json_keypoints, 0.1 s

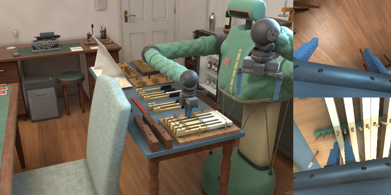R 611 301 865, 0 0 -100, -1 100 0, 12. L 597 752 1165, 0 0 -100, -64 77 0, 110. Camera 1269 1499 1557, -31 -86 -39, -94 35 -2
{"right": {"points": [611.9, 301.6, 985.4, 611.6, 285.3, 865.4, 611.4, 317.0, 865.3]}, "left": {"points": [596.9, 751.9, 1285.0, 555.6, 801.9, 1164.9, 639.2, 702.3, 1165.1]}}

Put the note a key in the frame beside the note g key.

{"right": {"points": [612.2, 301.4, 984.7, 611.8, 277.7, 864.8, 611.5, 324.4, 864.7]}, "left": {"points": [596.8, 752.0, 1285.1, 555.5, 801.9, 1165.0, 639.0, 702.3, 1165.2]}}
